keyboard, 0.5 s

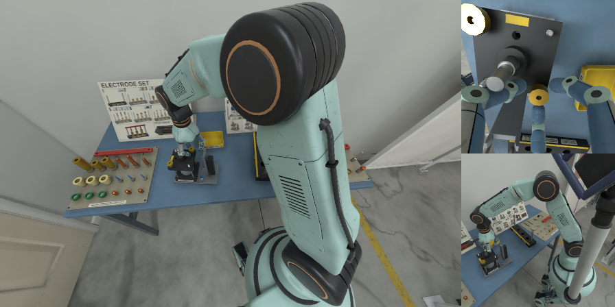R -163 509 388, 0 100 0, 40 0 92, 34, tips 0 -25 146, 22 12 146, -21 13 146. Base. Head -24 54. Camera 1520, 0 81 58, 100 0 0

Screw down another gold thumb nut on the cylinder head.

> a1 q35 z2
